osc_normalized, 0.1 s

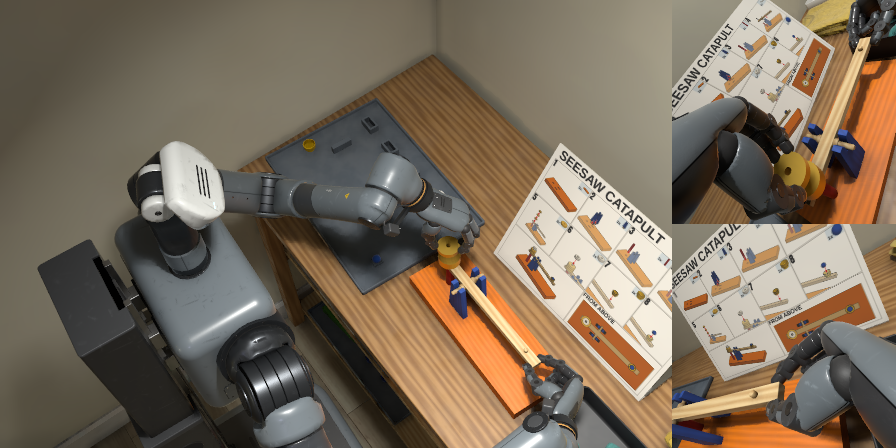R 509 -336 113, 2 93 -37, 97 -11 -23, 7, tips 17 29 123, 25 58 125, 6 45 63, -14 43 56. L 506 -63 183, 0 0 -100, -79 61 0, 36, tips 17 -18 124, 26 -70 124, 6 -70 125, -13 -42 57. Camera -1 -751 1562, 21 52 -83, 85 -52 -11

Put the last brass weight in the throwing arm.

[0.000, 0.000, 0.000, 0.000, 0.000, 0.000, 1.00, 0.000, 0.000, 0.000, 0.000, 0.000, 0.000, 0.000, 0.000, 0.000, 0.000, 0.000, 0.000, 0.007, -0.004, 0.000, 0.000, 0.000, 0.000, 0.56, 0.000, 0.000, 0.000, 0.000, 0.000, 0.000, 0.000, 0.000, 0.000, 0.000, 0.000, 0.000]
